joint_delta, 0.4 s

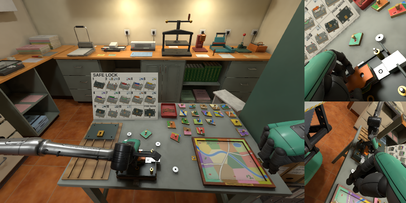R joints 7 55 18 129 105 -105 -48, 296 -260 1082, 0 0 -100, -2 100 0, 0, tips 15 59 118, 24 48 125, 5 40 120, -10 42 60, -21 41 54. L joints 72 48 -106 122 21 -72 97, 410 117 853, 1 1 -100, -100 -7 -1, 18, tips 17 -23 107, 17 -69 108, 6 -44 68, -10 -41 61, -22 -40 55. Torso joints 325. Base. Head 6 34. Camera 111 10 1396, 80 9 -60, 11 -99 -1

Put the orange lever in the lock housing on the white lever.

Rt501496502i498496498m501505503r500500500l500500500 L496496499495497499501485t500498499i500505499m500500500r500500500l500500500 B500500500
